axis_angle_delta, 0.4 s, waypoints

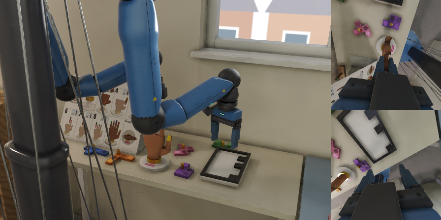R 390 -342 179, 0 0 -100, -21 -98 0, 74. L 373 -64 213, 2 -7 -100, -98 -17 -1, 14. Base. Camera -655 -769 741, 78 50 -37, 54 -84 0

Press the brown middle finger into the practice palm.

right position: 0.1 0.0 0.0
left position: -0.3 -0.1 -1.3; rotation: -0.48 0.88 -0.01 0.3; gripper: 0.0
base: 0.0 0.0 0.0
